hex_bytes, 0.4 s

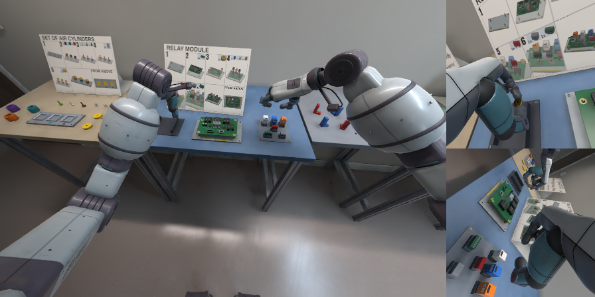R 216 364 531, 3 86 50, -99 -6 15, 17, tips 24 31 133, 26 84 135, 9 54 93. L -220 421 568, -1 100 6, 28 6 -96, 6, tips 24 -38 133, 27 -73 135, 9 -55 78. Base. Camera 494, 0 77 64, 100 0 0

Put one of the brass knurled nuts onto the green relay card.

800800800800800800DA3800800800800800800800800800A51BC67DA7F57DC6F1FFF800800800800800800800800800800800800
